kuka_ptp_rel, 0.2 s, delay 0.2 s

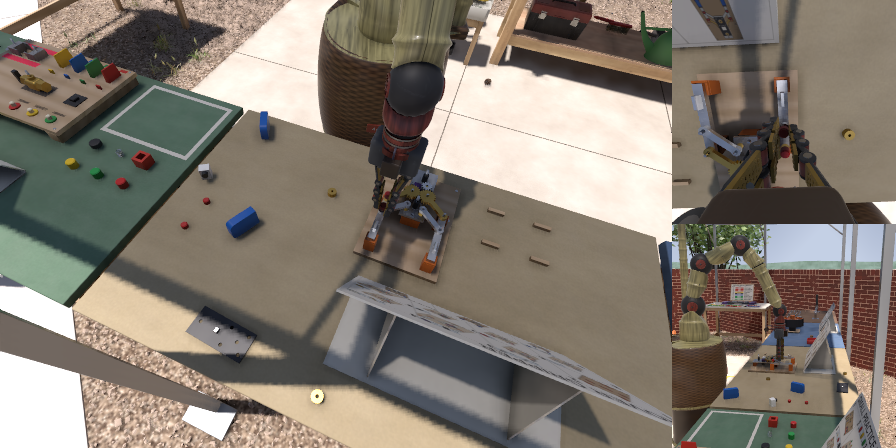R joints -1 13 40 101 0 26 19, 511 6 934, 0 0 -100, -32 -95 0, 13. Torso joints 315. Base. Camera 950 -89 1501, -55 -1 -83, -7 100 4

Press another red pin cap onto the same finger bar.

PTP_REL {A1 0.00, A2 -0.54, A3 -0.26, A4 0.28, A5 0.00, A6 0.51, A7 0.00}
GRIP(0.3)
